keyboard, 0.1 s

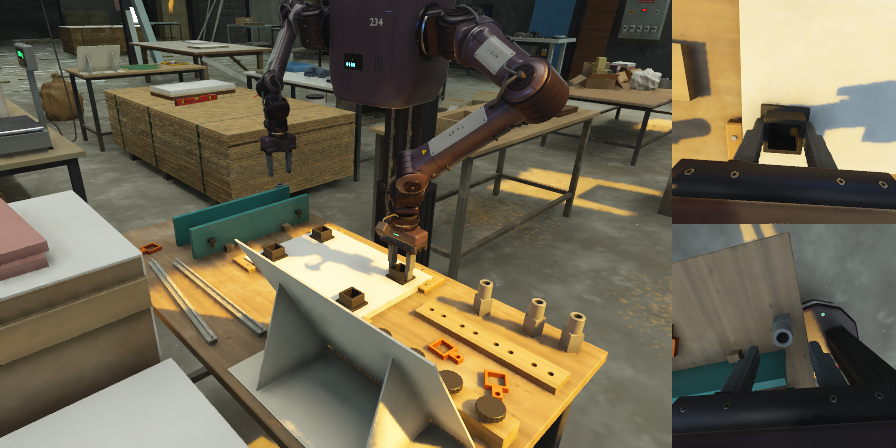R -185 497 1512, 0 100 0, 82 0 57, 56. L 166 586 1005, 0 100 0, -67 0 74, 41. Base. Camera 625, 0 42 91, 100 -1 0

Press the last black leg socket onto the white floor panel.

L> z13
